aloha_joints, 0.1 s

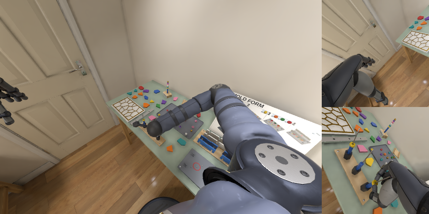R joints 77 45 -110 121 37 -94 131, 454 -222 81, 1 0 -100, 71 -71 0, 5, tips 17 32 106, 18 60 108, 6 44 64, -10 42 58, -22 41 52. L joints 77 36 -35 106 55 -115 42, 549 217 439, 0 0 -100, -100 0 0, 96, tips 15 12 123, 21 -106 124, 4 -106 125, -13 -107 122, -28 -104 102. Torso joints 748. Base. Head -31 44. Camera 121 -42 664, 62 -37 -69, -51 -86 0
[1.345, 0.634, -0.613, 1.848, 0.959, -2.010, 0.737, 1.00, 0.015, 0.012, 0.123, 0.021, -0.106, 0.124, 0.004, -0.106, 0.125, -0.013, -0.107, 0.122, -0.028, -0.104, 0.102, 1.341, 0.785, -1.914, 2.112, 0.642, -1.646, 2.284, 0.05, 0.017, 0.032, 0.106, 0.018, 0.060, 0.108, 0.006, 0.044, 0.064, -0.010, 0.042, 0.058, -0.022, 0.041, 0.052, 0.748, 0.000, 0.000, 0.000, -0.538, 0.759]

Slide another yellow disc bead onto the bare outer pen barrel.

[1.345, 0.633, -0.613, 1.847, 0.959, -2.010, 0.737, 1.00, 0.015, 0.012, 0.123, 0.021, -0.106, 0.124, 0.004, -0.106, 0.125, -0.013, -0.107, 0.122, -0.028, -0.104, 0.102, 1.338, 0.780, -1.914, 2.107, 0.641, -1.645, 2.284, 0.05, 0.017, 0.031, 0.106, 0.018, 0.061, 0.108, 0.006, 0.044, 0.064, -0.011, 0.042, 0.057, -0.021, 0.041, 0.052, 0.748, 0.000, 0.000, 0.000, -0.535, 0.760]
